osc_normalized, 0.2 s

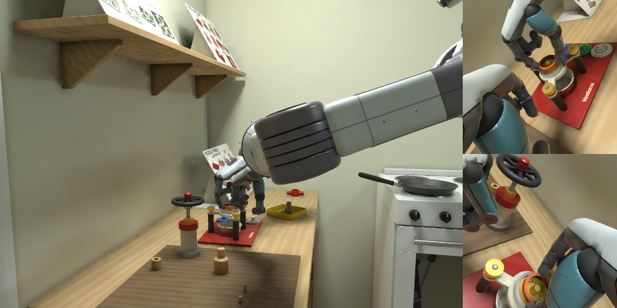R 778 -134 125, 1 0 -100, 78 63 1, 26, tips 22 25 153, 22 89 154, 9 55 82. L 664 -2 134, 0 -1 -100, -89 46 0, 23, tips 24 -28 133, 25 -89 135, 9 -55 93. Base. Camera 282 1089 457, 37 -92 -12, -93 -37 -1

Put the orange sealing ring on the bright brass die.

[-0.005, 0.004, -0.010, 0.000, 0.000, 0.000, 0.81, 0.000, 0.000, 0.000, 0.000, 0.000, 0.000, 0.000, 0.000, 0.000, 0.000, 0.000, 0.000, 0.000, 0.000, 0.000, 0.60, 0.000, 0.000, 0.000, 0.000, 0.000, 0.000, 0.000, 0.000, 0.000, 0.000, 0.000, 0.000]
